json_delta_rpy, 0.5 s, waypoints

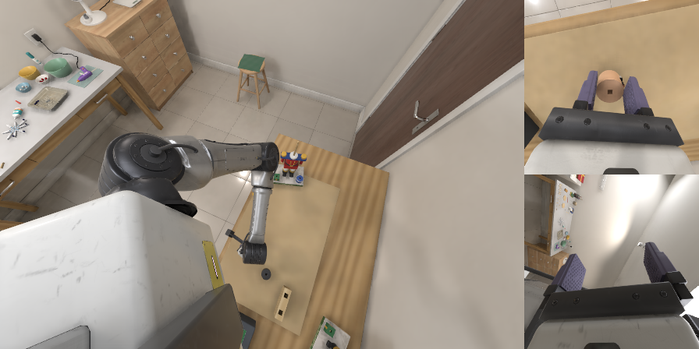R -157 -241 1080, -85 49 -20, -41 -35 84, 94. L 132 95 90, -12 25 -96, 90 43 0, 43. Base. Head 69 67. Camera 181 54 906, 14 36 -92, 93 -36 0

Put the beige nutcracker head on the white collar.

{"right": {"position": {"x": 0.1, "y": 0.0, "z": -0.2}}, "left": {"position": {"x": 38.3, "y": 44.7, "z": 54.1}, "rotation": {"roll": 0.1, "pitch": 0.0, "yaw": 32.1}, "grip": 0.40}, "base": {"forward": -0.1, "left": -0.2, "turn_left": 0.0}}
